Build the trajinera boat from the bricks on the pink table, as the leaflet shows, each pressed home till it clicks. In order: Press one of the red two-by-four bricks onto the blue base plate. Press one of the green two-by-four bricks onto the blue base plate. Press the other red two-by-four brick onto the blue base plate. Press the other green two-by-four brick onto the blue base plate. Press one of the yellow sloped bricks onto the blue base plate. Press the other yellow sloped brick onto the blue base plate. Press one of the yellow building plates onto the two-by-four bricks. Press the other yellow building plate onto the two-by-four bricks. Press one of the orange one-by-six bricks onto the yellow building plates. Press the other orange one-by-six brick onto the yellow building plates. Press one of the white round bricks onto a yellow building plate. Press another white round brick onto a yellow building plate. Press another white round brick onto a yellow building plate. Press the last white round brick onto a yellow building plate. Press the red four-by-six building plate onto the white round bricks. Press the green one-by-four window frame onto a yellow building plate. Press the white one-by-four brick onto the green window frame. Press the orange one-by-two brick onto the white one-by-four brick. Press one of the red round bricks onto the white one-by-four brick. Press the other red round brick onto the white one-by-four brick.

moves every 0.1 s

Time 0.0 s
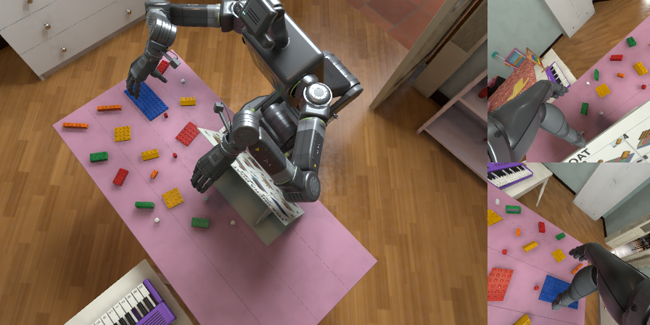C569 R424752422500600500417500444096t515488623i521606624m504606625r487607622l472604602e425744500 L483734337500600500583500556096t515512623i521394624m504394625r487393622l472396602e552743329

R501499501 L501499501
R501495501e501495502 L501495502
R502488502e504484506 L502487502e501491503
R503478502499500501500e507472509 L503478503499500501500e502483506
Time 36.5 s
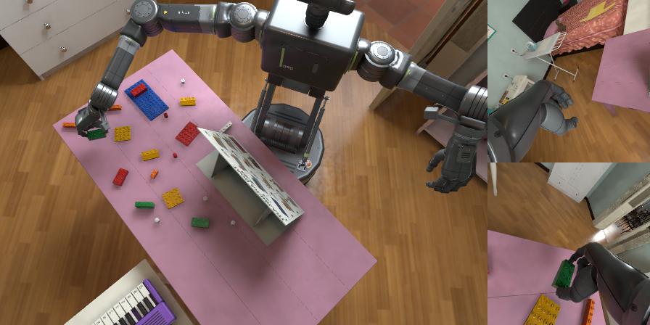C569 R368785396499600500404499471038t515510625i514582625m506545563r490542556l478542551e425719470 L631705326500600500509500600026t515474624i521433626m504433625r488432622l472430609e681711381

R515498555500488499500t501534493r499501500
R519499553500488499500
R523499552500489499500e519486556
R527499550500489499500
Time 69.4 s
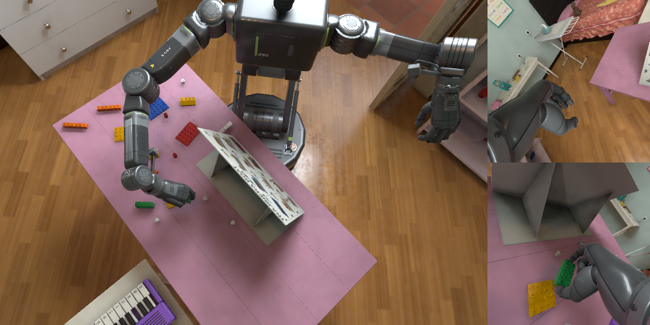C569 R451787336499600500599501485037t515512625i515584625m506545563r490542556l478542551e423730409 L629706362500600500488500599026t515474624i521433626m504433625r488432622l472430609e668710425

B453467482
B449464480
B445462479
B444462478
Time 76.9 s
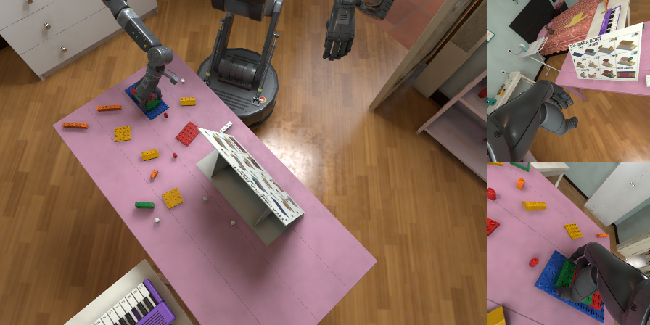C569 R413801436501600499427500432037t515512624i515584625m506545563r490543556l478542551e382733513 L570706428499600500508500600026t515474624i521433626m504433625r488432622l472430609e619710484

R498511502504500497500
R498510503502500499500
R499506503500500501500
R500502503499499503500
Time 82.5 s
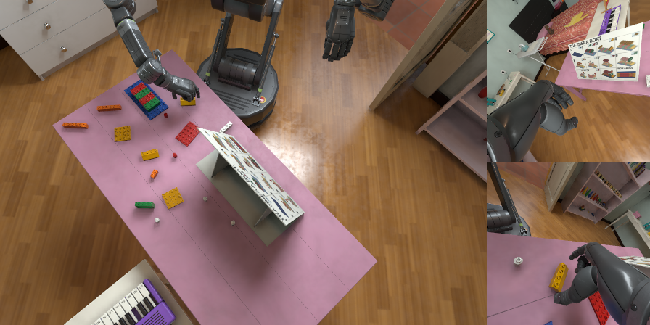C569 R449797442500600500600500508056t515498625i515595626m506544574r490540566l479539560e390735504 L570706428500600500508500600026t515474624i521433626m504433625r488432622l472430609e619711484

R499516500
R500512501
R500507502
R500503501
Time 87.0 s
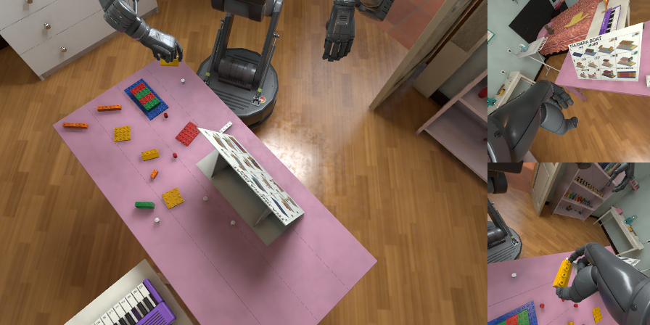C569 R441733442500600500600500494038t516511625i516583625m506545563r490543556l478541551e384704507 L570706428500600500508500600026t515474624i521433626m504433625r488432622l472430609e619711484

R471454503500513500500e493477513
R464459504500517500500e489480518
R457469506500520500500e484486525
R452480508500522500500e481493528
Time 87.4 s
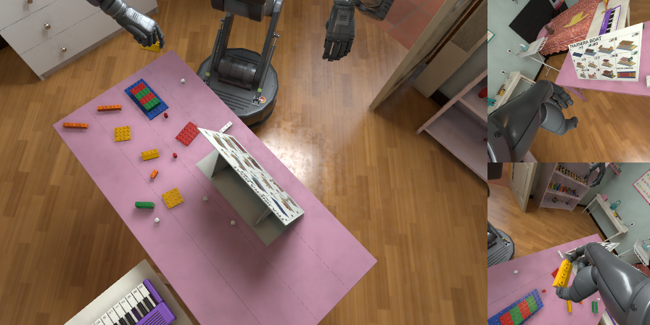C569 R427717443500600500596500472038t516511625i516583625m506545563r490543556l478541551e380696514 L570706428500600500508500600026t515474624i521433626m504433625r488432622l472430609e619710484

R451489510500522500500e480495531
R453496511500521500500
R460500511500519501500
R468502510500515501500
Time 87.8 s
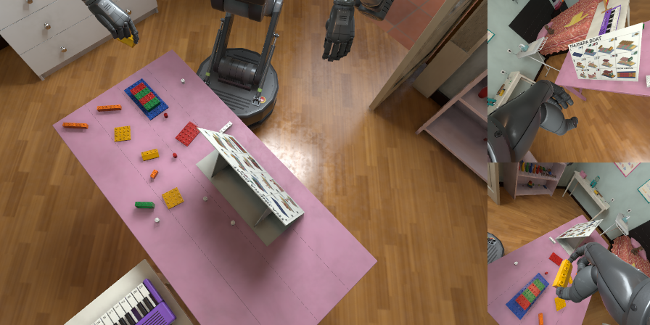C569 R409715446500600500584500446038t516511625i516583625m506545563r490543556l478541551e372696526 L570706428500600500508500600026t515474624i521433626m504433625r488432622l472430609e619711484

R479503508500510500500
R487504505500506500500
R495504503
Rt504534493l500501500
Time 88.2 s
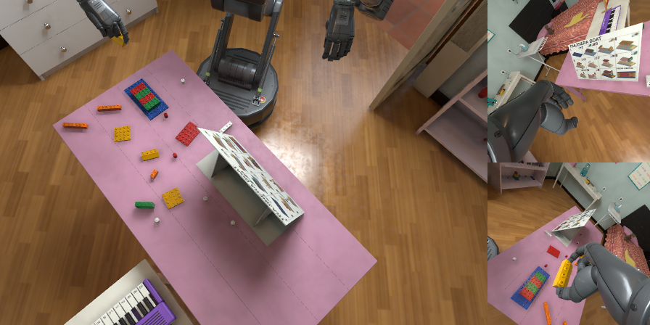C569 R403716448500600500578500437038t516511625i516583625m506545563r490543556l478541551e370698531 L570706428500600500508500600026t515474624i521433626m504433625r488432622l472430609e619711484

R500500501
hold
hold
hold
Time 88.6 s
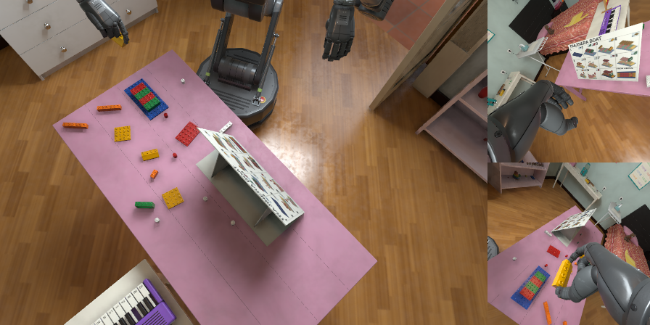C569 R403717448500600501578501437038t517510625i516582625m506545563r490543556l478542550e370698531 L570706428500600500508500600026t515474624i521433626m504433625r488432622l472430609e619711484

B503505500
B507512500
B512521501
B517529501
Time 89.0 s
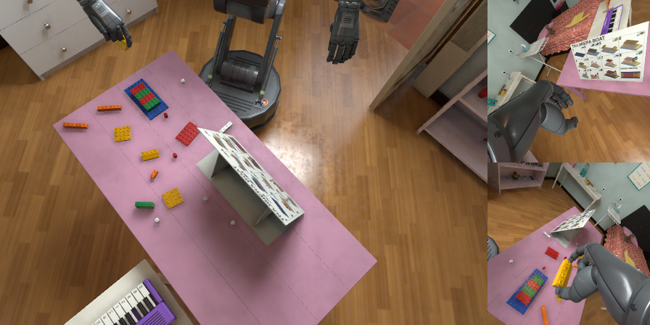C569 R407717443500600500578500437038t517510625i516582625m506545563r490543556l478542550e374698526 L574705423500600500508500600026t515474624i521433626m504433625r488432622l472430609e623711480

B522536501
B526543501
B529549501
B531552501
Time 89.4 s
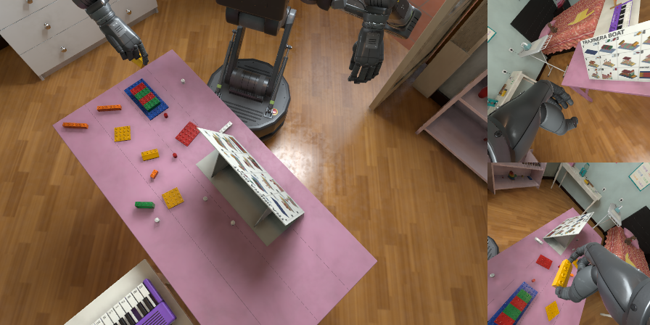C569 R423717425500600500578500438038t517510625i516582625m506545563r490543556l478542550e388698510 L590705405500600500507500600026t515474624i521433626m504433625r488432622l472430609e637711464

B533556501
B534557501
B534558502
B533557502
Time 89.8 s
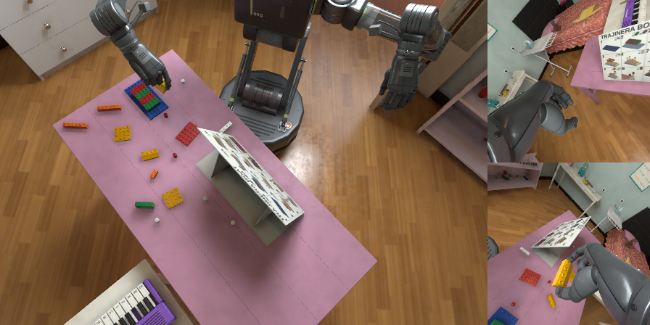C569 R443717402500600501579501438038t517510625i516582625m506545563r490543556l478542550e407698487 L610706383500600500507500600026t515474624i521433626m504433625r488432622l472430609e656711442

Rt501534493 B532555501
B531551501
B528547501
B524541501
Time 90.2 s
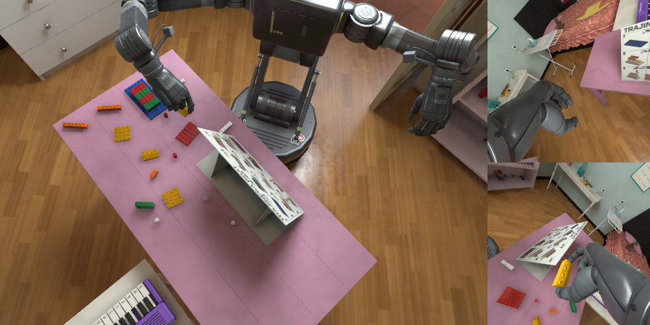C569 R460717382499600501579501438038t517511625i516582625m506545563r490543556l478542550e424698467 L628706363499600501506499600026t515474624i521433626m504433625r488432622l472430609e674711423

B520534501
B516527501
B512519500
B507510500
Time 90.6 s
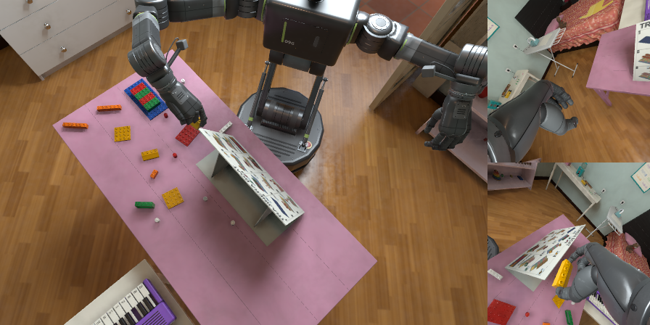C569 R469717373499600501579501438038t517511625i516582625m506545563r490543556l478542550e434698456 L636706354499600501506500600026t515474624i521433626m504433625r488432622l472430609e684710412

hold
hold
hold
hold
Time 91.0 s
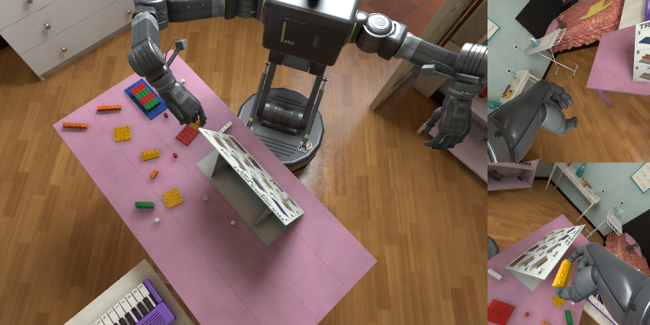C569 R468717373500600500579500438038t517511625i516582625m506545563r490543556l478542550e434698455 L635705355500600500506500600026t515474624i521433626m504433625r488432622l472430609e684710411

hold
hold
hold
hold
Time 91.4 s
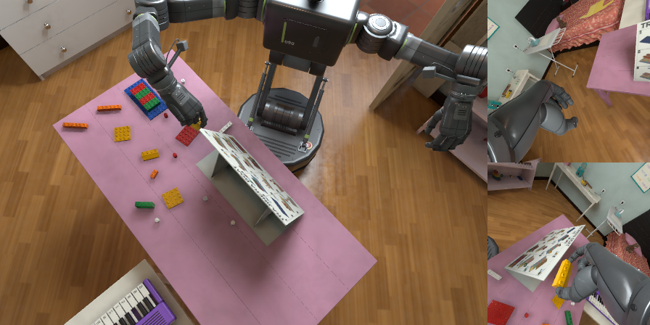C569 R468717372500600501579501438038t517511625i516582625m506545563r490543556l478542550e434698454 L636706354500600501506500600026t515474624i521433626m504433625r488432622l472430609e684711411

hold
Re500505498
R500499501e500513495
Re501516491
